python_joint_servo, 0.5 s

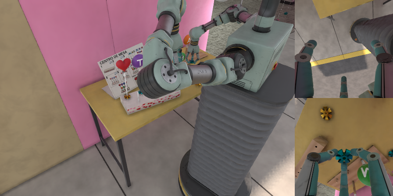R joints 85 49 -117 84 108 -68 58, 512 -363 139, 0 -1 -100, 100 -6 1, 37, tips 0 -25 146, 23 14 146, -23 14 146. L joints 151 74 -104 134 -101 141 -79, 240 336 545, 0 1 -100, 0 -100 -1, 142, tips 0 82 147, 71 -41 147, -71 -41 147. Torso joints 496. Base. Camera -157 896 988, 51 -55 -66, -75 -66 -4
right.servo_j([1.477, 0.855, -2.050, 1.460, 1.882, -1.192, 1.015])
right.gripper.move(0.037)
right.move_thumb(0.000, -0.025, 0.146)
right.move_index(0.023, 0.014, 0.146)
right.move_middle(-0.023, 0.014, 0.146)
left.servo_j([2.627, 1.284, -1.815, 2.338, -1.763, 2.459, -1.374])
left.gripper.move(0.142)
left.move_thumb(0.000, 0.082, 0.147)
left.move_index(0.071, -0.041, 0.147)
left.move_middle(-0.071, -0.041, 0.147)
torso.move(0.496)
base.move(0.000, 0.000, 0.000)

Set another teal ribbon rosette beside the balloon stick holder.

right.servo_j([1.499, 0.780, -2.076, 1.499, 1.879, -1.188, 1.124])
right.gripper.move(0.022)
right.move_thumb(0.000, -0.022, 0.145)
right.move_index(0.018, 0.011, 0.144)
right.move_middle(-0.018, 0.011, 0.145)
left.servo_j([2.632, 1.281, -1.815, 2.332, -1.764, 2.466, -1.380])
torso.move(0.494)
base.move(-0.002, -0.037, 0.000)
